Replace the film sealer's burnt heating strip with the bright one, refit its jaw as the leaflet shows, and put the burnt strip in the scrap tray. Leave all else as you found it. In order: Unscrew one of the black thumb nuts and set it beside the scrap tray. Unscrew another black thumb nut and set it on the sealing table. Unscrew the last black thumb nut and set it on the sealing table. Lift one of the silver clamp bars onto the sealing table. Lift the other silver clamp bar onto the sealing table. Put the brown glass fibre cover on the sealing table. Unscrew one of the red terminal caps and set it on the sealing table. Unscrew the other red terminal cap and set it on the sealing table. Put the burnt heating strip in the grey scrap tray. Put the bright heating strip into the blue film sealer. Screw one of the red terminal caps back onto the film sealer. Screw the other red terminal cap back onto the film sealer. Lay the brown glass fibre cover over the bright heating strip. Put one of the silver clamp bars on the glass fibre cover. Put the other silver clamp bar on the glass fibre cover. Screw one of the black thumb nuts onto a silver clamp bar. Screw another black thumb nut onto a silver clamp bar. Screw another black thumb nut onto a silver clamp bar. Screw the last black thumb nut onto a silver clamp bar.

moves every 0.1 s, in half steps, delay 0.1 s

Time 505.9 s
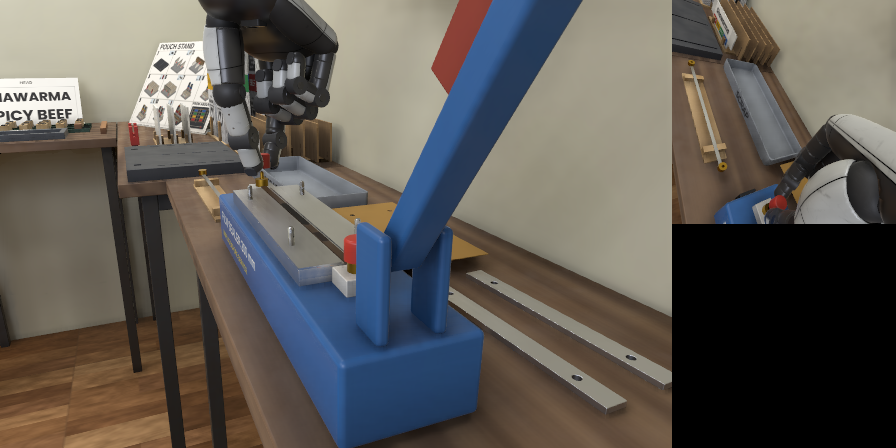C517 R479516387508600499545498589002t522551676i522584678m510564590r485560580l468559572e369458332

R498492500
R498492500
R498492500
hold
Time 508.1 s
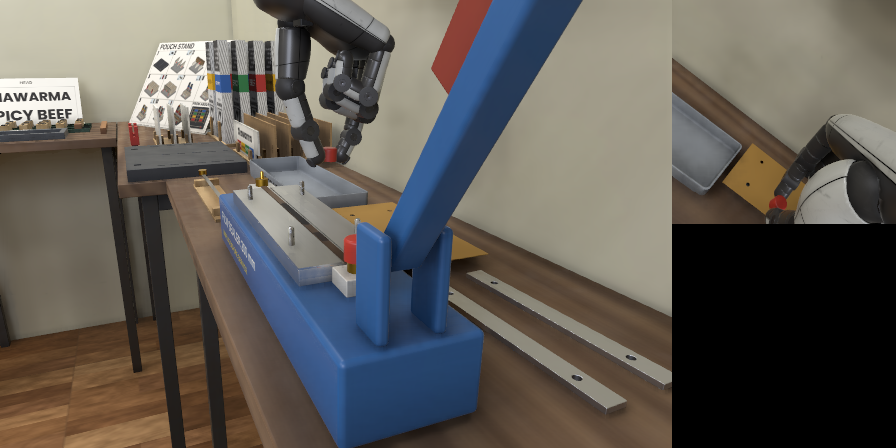C517 R498516396504600494590499543002t522551676i522584678m510564590r485560580l468559572e377458335

R546552517500506498500
R546554517
R542546516
R536534513
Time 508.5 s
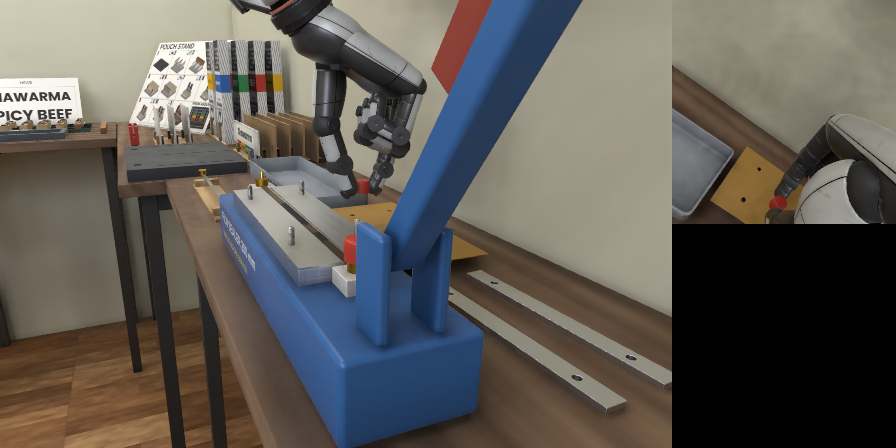C517 R508527400503600493592499539002t522551676i522584678m510564590r485560580l468559572e387459339

R523524506
R510516502
R500508498
hold
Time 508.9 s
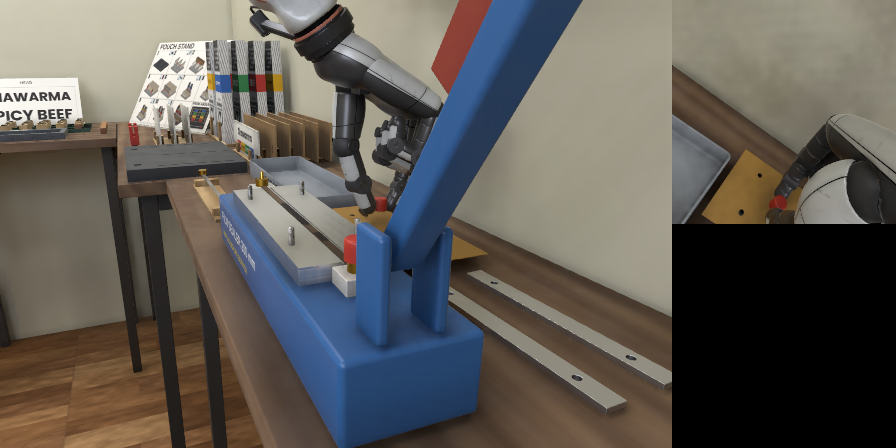C517 R513532401504600493592499539002t522551676i522584678m510564590r485560580l468559572e392461342

R498498498
hold
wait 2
R498500498
R498502498
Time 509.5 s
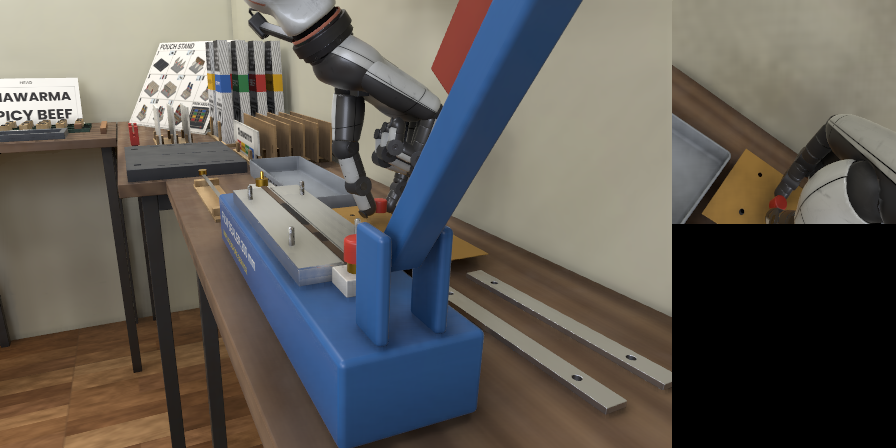C517 R512532401505600494592498539002t522551676i522584678m510564590r485560580l468559572e392461341

R498504500
R498502500
hold
R498500498
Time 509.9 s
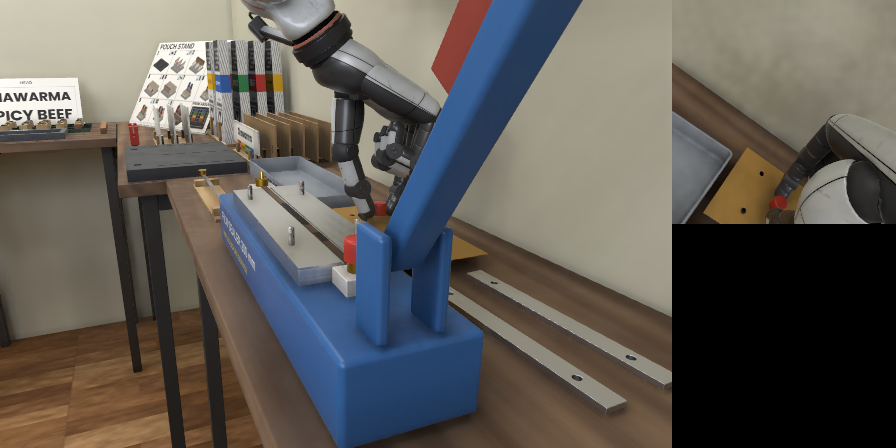C517 R512533401504600494592498539002t522551676i522584678m510564590r485560580l468559572e392461342

R498502498
hold
R500502500
hold
